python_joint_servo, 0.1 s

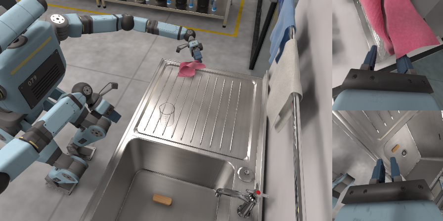R joints 99 39 -94 122 -120 78 23, 557 -119 1035, 60 11 -79, 74 -45 50, 17. L joints 66 52 -67 51 143 -58 -8, 790 521 917, 54 -75 -39, 0 46 -89, 50. Torso joints 217. Camera 944 -663 1831, -19 62 -76, 96 29 0
right.servo_j([1.731, 0.678, -1.641, 2.138, -2.095, 1.357, 0.401])
right.gripper.move(0.017)
left.servo_j([1.154, 0.912, -1.162, 0.887, 2.497, -1.018, -0.140])
left.gripper.move(0.050)
torso.move(0.217)

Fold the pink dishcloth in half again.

right.servo_j([1.731, 0.679, -1.641, 2.139, -2.095, 1.357, 0.401])
left.servo_j([1.149, 0.930, -1.117, 0.877, 2.441, -1.056, -0.131])
